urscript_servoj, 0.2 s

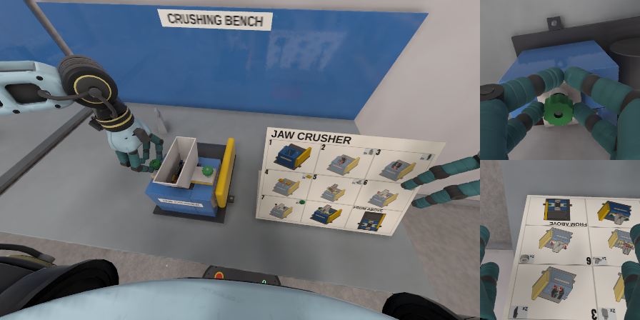R joints 90 99 -56 131 114 -115 -53, 283 -368 271, 0 0 -100, 0 100 0, 112, tips 19 -66 131, 19 66 131, -19 66 131, -19 -66 131. L joints -16 119 23 127 -65 77 33, 370 282 185, 0 0 -100, 98 -20 0, 0, tips 19 11 127, 19 -5 126, -19 -21 131, -19 19 130. Torso joints 628. Camera 126 7 540, 60 5 -79, 9 -100 0
servoj([1.5745, 1.7232, -0.9789, 2.2784, 1.9855, -2.0129, -0.9222]) # right
rq_move(0) # right
set_thumb([0.019, -0.066, 0.131]) # right
set_index([0.019, 0.066, 0.131]) # right
set_middle([-0.019, 0.066, 0.131]) # right
set_ring([-0.019, -0.066, 0.131]) # right
servoj([-0.2871, 2.0694, 0.3957, 2.2179, -1.1423, 1.3388, 0.5687]) # left
rq_move(255) # left
set_thumb([0.019, 0.011, 0.127]) # left
set_index([0.019, -0.005, 0.126]) # left
set_middle([-0.019, -0.021, 0.131]) # left
set_ring([-0.019, 0.019, 0.130]) # left
set_torso([0.628])

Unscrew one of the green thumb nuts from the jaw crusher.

servoj([1.5737, 1.7233, -0.9798, 2.2777, 1.9841, -2.0120, -0.9235]) # right
servoj([-0.2167, 2.0972, 0.3258, 2.2471, -1.1169, 1.3087, 0.9985]) # left
set_thumb([0.019, 0.010, 0.127]) # left
set_index([0.019, -0.004, 0.125]) # left
set_middle([-0.019, -0.003, 0.124]) # left
set_ring([-0.019, 0.004, 0.125]) # left
